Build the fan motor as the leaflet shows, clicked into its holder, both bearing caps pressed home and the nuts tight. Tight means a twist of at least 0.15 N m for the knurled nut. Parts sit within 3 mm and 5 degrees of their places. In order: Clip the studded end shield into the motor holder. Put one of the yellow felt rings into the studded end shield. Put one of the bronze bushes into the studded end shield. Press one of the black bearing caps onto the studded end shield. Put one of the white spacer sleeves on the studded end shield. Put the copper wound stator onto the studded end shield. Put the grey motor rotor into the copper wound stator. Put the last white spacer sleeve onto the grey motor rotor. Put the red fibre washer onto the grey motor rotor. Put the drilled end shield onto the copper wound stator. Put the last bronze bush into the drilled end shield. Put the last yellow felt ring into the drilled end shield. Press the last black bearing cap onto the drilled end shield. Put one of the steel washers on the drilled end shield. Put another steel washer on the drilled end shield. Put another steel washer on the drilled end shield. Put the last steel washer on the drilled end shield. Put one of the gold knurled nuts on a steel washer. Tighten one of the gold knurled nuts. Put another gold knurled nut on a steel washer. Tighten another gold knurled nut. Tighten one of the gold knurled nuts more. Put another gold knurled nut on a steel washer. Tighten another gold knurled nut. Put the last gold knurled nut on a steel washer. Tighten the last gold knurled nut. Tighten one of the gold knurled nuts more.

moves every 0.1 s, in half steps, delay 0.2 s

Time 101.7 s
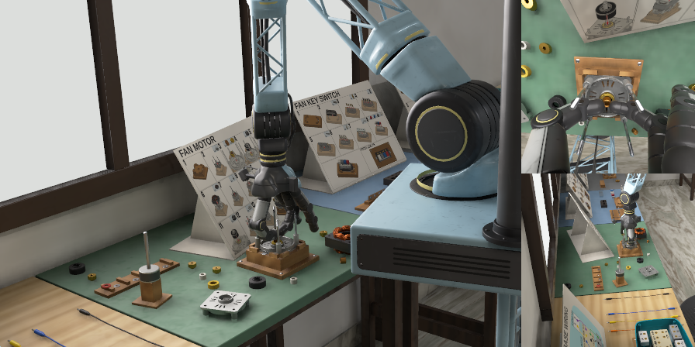C517 R501666669500600499566500575007t500482658i530611668m500512660r470601673e510492619

R502504499
R502506499
R500508500
hold
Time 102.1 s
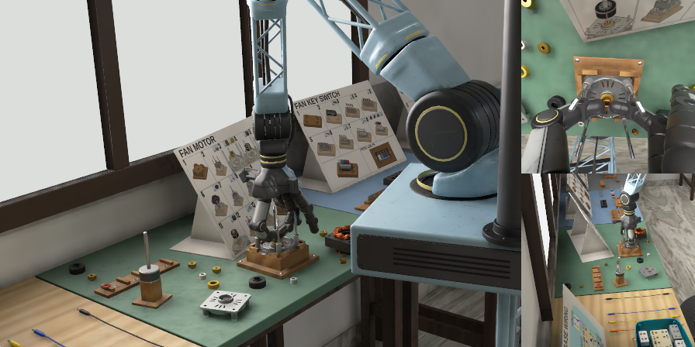C517 R501667669500600499566500575007t500482658i530611668m500512660r470601673e510493620

hold
hold
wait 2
Rt500502499m500497499
Rt500500499m500499500
